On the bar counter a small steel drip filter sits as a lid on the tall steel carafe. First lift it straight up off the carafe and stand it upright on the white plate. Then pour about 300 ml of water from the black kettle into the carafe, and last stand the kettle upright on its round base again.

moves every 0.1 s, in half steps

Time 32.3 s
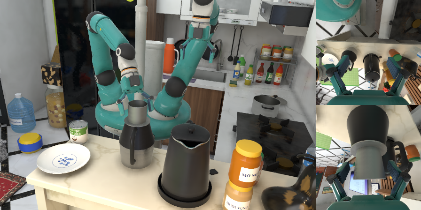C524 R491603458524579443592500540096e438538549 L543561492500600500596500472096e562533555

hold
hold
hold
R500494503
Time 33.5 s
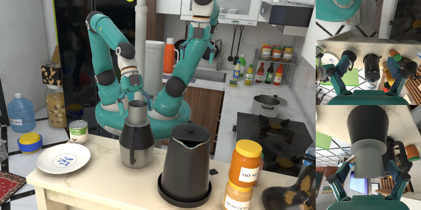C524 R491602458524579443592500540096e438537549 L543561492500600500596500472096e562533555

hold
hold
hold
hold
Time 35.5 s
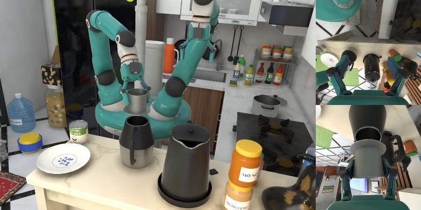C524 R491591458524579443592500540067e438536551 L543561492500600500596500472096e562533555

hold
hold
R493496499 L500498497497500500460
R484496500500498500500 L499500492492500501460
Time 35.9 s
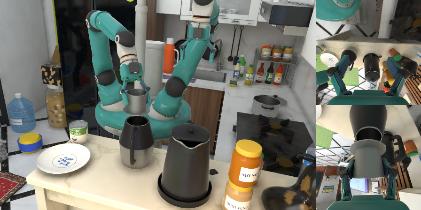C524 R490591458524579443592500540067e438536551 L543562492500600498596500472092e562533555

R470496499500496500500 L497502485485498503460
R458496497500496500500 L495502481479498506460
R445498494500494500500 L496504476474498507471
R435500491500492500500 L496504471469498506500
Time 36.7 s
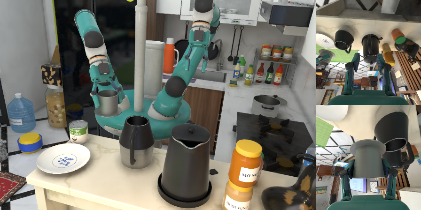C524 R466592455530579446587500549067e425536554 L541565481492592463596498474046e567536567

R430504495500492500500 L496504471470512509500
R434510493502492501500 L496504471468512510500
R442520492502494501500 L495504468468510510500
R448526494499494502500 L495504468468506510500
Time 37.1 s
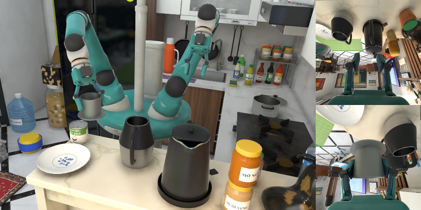C524 R450596453533579448584500554067e418538553 L540567473481579442594498466046e567537574

R451530494499496502500 L495504468468500510500
R453532495500496500500 L494504469468498510500
R453534495500494500500 L494506469467496512500
R453536495500494500500 L495506468467494512500
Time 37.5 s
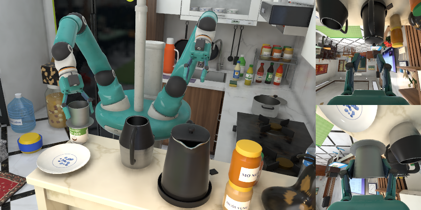C524 R441603452535579449582500557067e414540551 L539569467476564427595498467046e565537580

R454534496500496500500 L494506469468492510500
R455532495500496500500 L496506471468492510500
R457530496500496500500 L498506470468492510500
R458528494500496500500 L497506469467490509500
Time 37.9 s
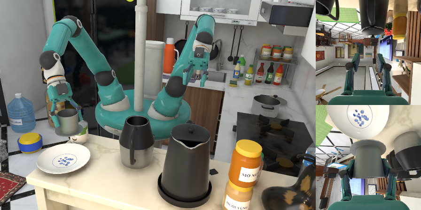C524 R431610451537579451580500560067e409544548 L538570460477543413596498473046e563537581

R463524495500496500500 L496506471467488509500
R471520497500496500500 L497504472470488509500
R480512499 L499502476472488509500
R487506500 L499500479477490507500
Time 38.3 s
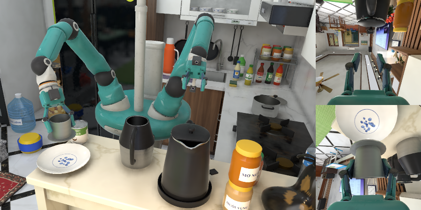C524 R425616450538579452579500562067e406546546 L537572453483519403599500483046e562535576

L500498484482492503500
L500498490487494503500
R502496501
hold
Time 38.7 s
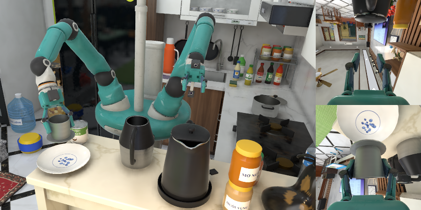C524 R424616450538579452579500562067e406547546 L537573451486512402599500486046e562534571

hold
hold
hold
L499494502
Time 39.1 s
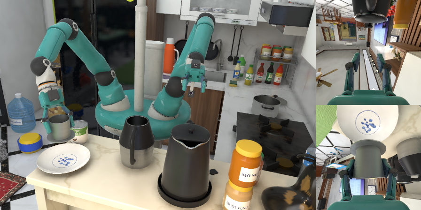C524 R424616450538579452579500562067e406547546 L537573451486512402599500486046e562534571

hold
hold
L502496501
hold
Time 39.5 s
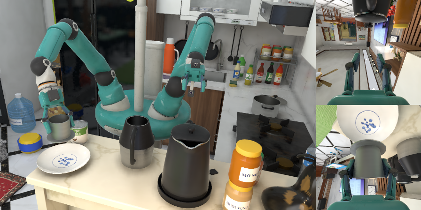C524 R424616450538579452579500562067e406547546 L537572451486512402599500486046e562534571

hold
R500500500 L500500500
R500512500e500516500 L500512500e500516500
R499528502e500532500 L502528501e502534501
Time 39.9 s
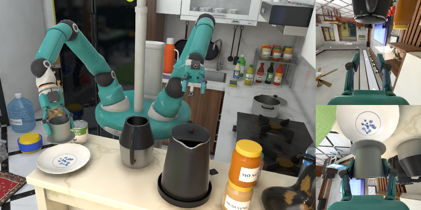C524 R424619450538579452579500562067e406548546 L537575451486512402599500486046e562535571

R500540503e500542500 L500542503e500544500
R502548501e500544497 L502548501e499542494
R502548501e500544497 L500548500e499542494
R500540500e500544500 L500540500e501542498
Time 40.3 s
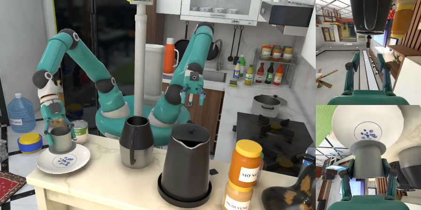C524 R424629450538579452579500562067e406557546 L537585451486512402599500486046e562544570

R499536502e500542500 L499538502e502542501
R500538503e500542500 L500538503e500542500
R502538501e500542500 L499538502e500542500
R500534500e500542500 L500536500e502542501
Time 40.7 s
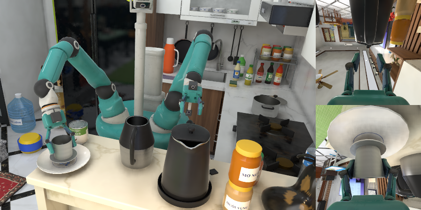C524 R424638450538579452579500562067e406566546 L536594451486512402599500486046e562553570

R500524500e503540503 L502526501e502544507
R500510500 L502512501
hold
hold
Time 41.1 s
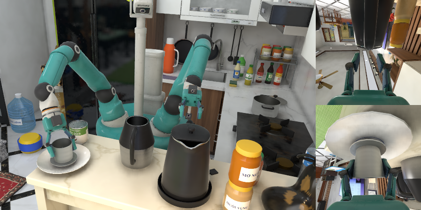C524 R424641450538579451579500562067e406571546 L537597451486512402599500486046e562559571

R500500503
hold
hold
R500500500
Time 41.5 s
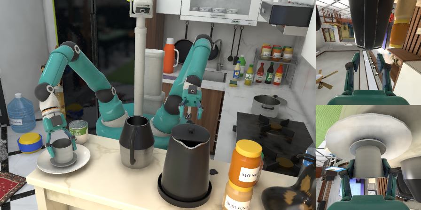C524 R424641450538579452579500562067e406571546 L537597451486512402599500486046e562559571

R500504500
R500508500
R502506501
R502506501
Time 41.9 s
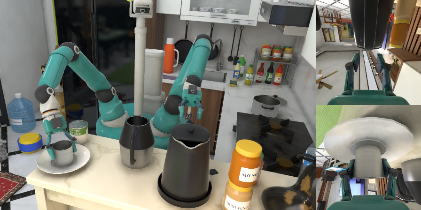C524 R424643450538579452579500562067e406572545 L537597451486512402599500486046e562559571

R499506502
R500498500
hold
hold
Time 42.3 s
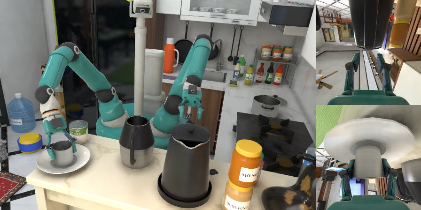C524 R424643450538579451579500562067e406572545 L537597451486512402599500486046e562559571

hold
hold
hold
R500496503500498500529 L500498500
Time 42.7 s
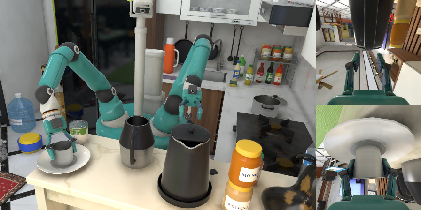C524 R424643450538579451579500562067e406572545 L537597451486512402599500486046e562559571

R500498503 L500506497
L499516492497500500500
L497528485494498501500
R499494502 L495540481494496501500
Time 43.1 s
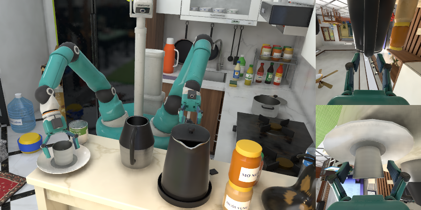C524 R424643450539579452578500562096e406572545 L536602449487510401599500487046e561558566

R496484505 L495546481
R494472508 L495542481496498502500
R489456514 L497532482
R484442520 L497522482497500500500
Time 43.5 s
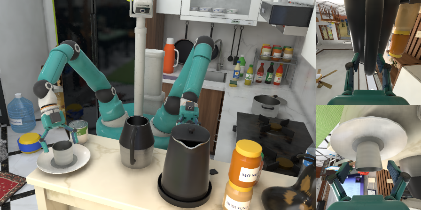C524 R423639452539579452578500562096e406570548 L535610445488507401599501488046e560558553

R483432525502498501500 L499512486
R483430527503494503500 L498506493
R486438533505486504500 L500500497
R491444536507480508500
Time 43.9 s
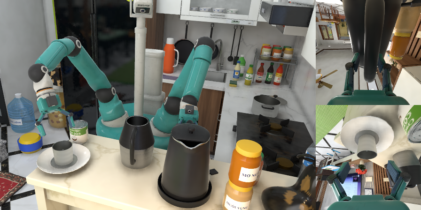C524 R419624459540581456574500568096e406567554 L535613442488507401599501488046e560558548

R493450541510474510500
R496452543510470510500
R496456543510470510500
R496460540510472510500
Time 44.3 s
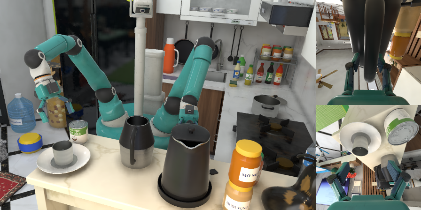C524 R418615466541586468560501580096e406566556 L535613442488507401599501488046e560558548

R496470530507478508500
R498482519505486504500
hold
R500496503
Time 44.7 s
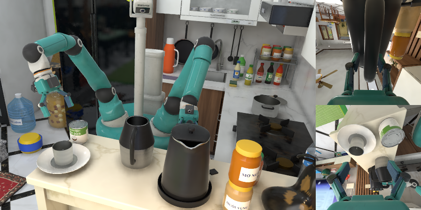C524 R417611471541588476551500586096e407566555 L535613442488507401599501488046e560558548

hold
hold
L503496497500500500460
L505496494500500500460
L504498495500500500460
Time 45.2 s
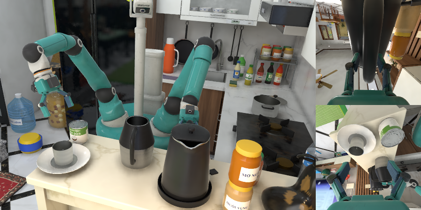C524 R417611471541588476551500586096e407566555 L535612442488507401599501488045e560558548

hold
L502496501500498500463
hold
hold
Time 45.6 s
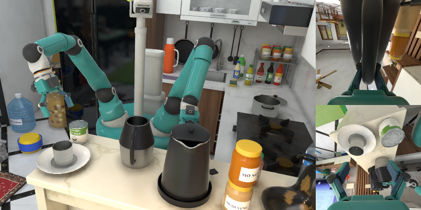C524 R417611471541588476551500586096e407566555 L536613441489507401599501489007e560558548

hold
hold
hold
R502492501 L500492503
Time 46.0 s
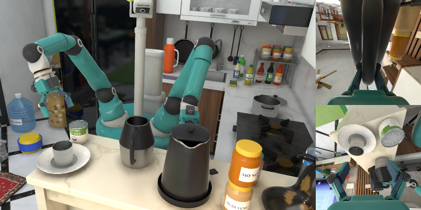C524 R417611471541588476551500586096e407566555 L536613441489507401599501489006e560558548

R502484501e500486500 L500482503e500486500
R500470503e500470500 L500466503e500470500
R499456504e500460500 L502446501e500458503
R499444504e501458498 L500430503e499456507
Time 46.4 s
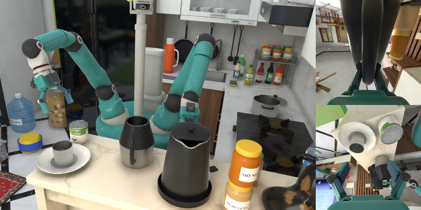C524 R417606471541588476551500586096e407561555 L536609441489512401599501489005e560553549

R500442503e503458497 L500422503486500501500e499456507
R500450503e501460498 L502436501e500458500
R500460503e500460500 L502448501e499460494
R499460504e500460500 L500452503e499460494
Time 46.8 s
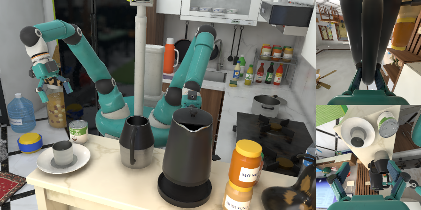C524 R417595471541588476551500586096e407552555 L536597441488509401599501489005e560544550

R499458504e500460500 L500450503e500460497
R499456504e500460500 L500448503490500500500e500460497
R500458503e500460500 L500450503e499462494
R500460503e500460500 L500454503e499462494
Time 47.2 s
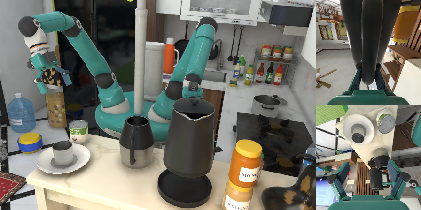C524 R417588471541588476551500586096e407544555 L536590441488508401599500488005e560536550

R500460503e500460500 L499452502490500502500e500460497
R499460504e500462500 L499452504e500462497
R499466504e500462500 L499458504e499462494
R499478504e499468502 L500472503e500470490
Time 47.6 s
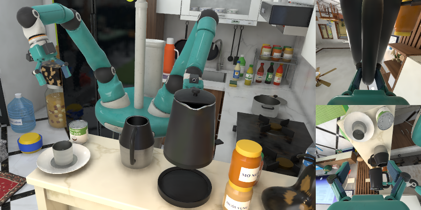C524 R417580471541588476551500586096e407536555 L536582441488508401599501488005e560528549

hold
R500496503
hold
hold
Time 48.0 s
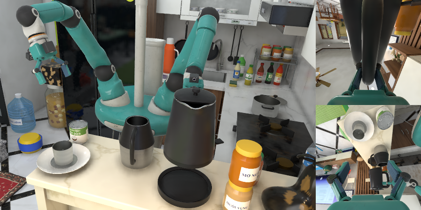C524 R417579470541588476551500586096e407534555 L536581441488508401599501488005e560527548

hold
L499486507496500499500
L500484513500502500500
L502480520506504499500
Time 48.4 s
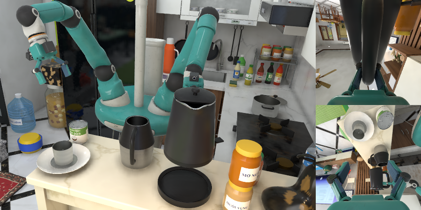C524 R417579470541588476551500586096e407534555 L536581442488511401599501488005e560526551

L504474527511506496500
L504472534515508494500
L501468540519508495500
L501468540519510495500
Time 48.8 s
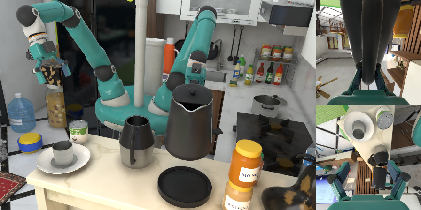C524 R417579471541588476551500586096e407534555 L536578449482530406598500482005e561526565

L503466538519510495500
L504470537518510494500
Re500498500 L498474537518512494500e504502524
L490480538516516493500
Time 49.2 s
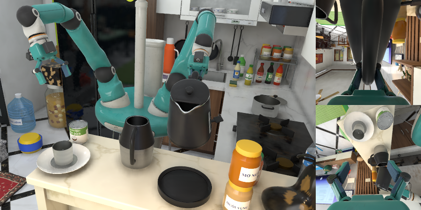C524 R417580471541588476551500586096e407536555 L537575456478548415597499475005e562529575

L484480539515516491500
L479492545516520490500
L479488542513522490500
L476492539513524490500
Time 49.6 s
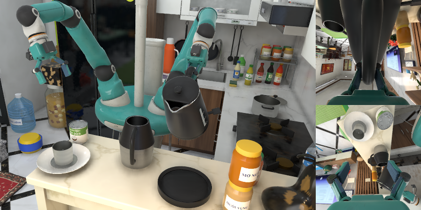C524 R417579471541588476551500586096e407534555 L534573465470564429591496459005e563529577

L476494539514524489500
L476494539516524487500
L478494539516526487500
L478494539517528488500
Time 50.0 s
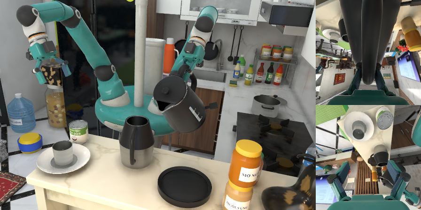C524 R417579471541588476551500586096e407534555 L529574473466576444582494442005e565529576

L477492541516526490500
L479494542517526488500
L480494540519526487500
L483492530517526485500
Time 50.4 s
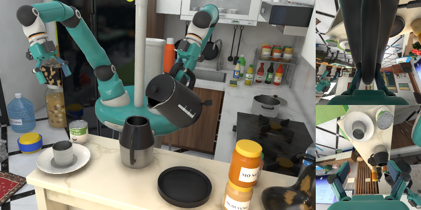C524 R417579471541588476551500586096e407534555 L525574481464585461568496427005e566529573

L485492519517524485500
L487490503514520486500
L490488490513518484500
L494488479510516485500
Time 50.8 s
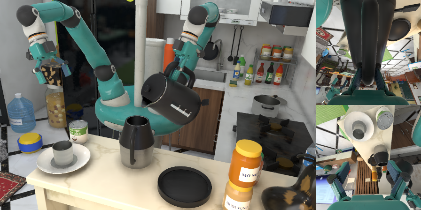C524 R417579471541588476551500586096e407534555 L522574482468591474557497418005e565527563

L492488475509514486500
L493488477506514489500
L495488481506512489500
L499488489505508491500
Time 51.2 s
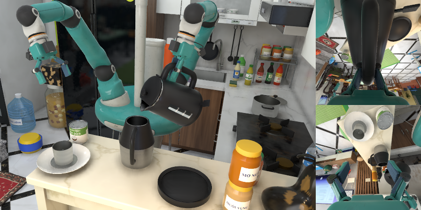C524 R417579471541588476551500586096e407534555 L520574476474595484546498411005e561526553

L499488494502504494500
hold
L500488503504500495500
hold
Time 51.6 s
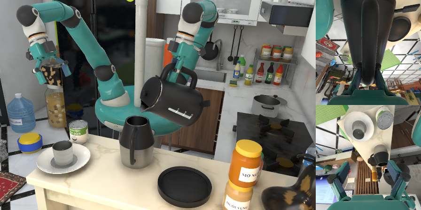C524 R417579471541588476551500586096e407534555 L520574475476596486545498411005e560526550

hold
L502490504501500498500
L503488505504500498500
L502488504504500495500
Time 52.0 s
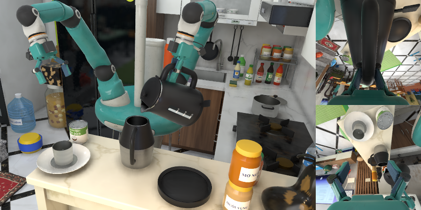C524 R417579471541588476551500586096e407534555 L520574475476596488544499410005e559526549

hold
hold
hold
L502488504504500498500
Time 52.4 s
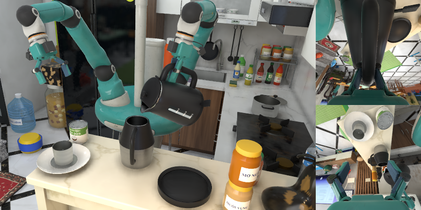C524 R417579471541588476551500586096e407534555 L520574475477597488545499410005e559526549

hold
hold
hold
hold
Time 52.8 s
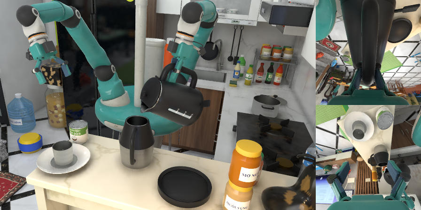C524 R417579471541588476551500586096e407534555 L520574475477597489545500410005e559526548

L502488507
L502488507
L502488507
hold
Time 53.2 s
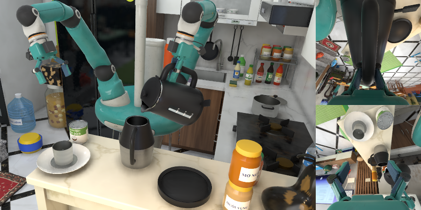C524 R417579471541588476551500586096e407534555 L520574475477597489545500410005e559526549

hold
hold
hold
hold
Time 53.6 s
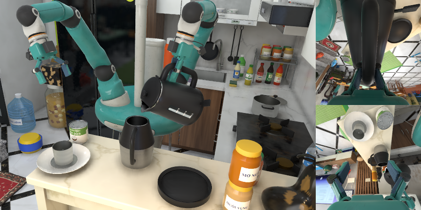C524 R417579471541588476551500586096e407534555 L520574475477597489545500410005e559526549

hold
hold
hold
hold
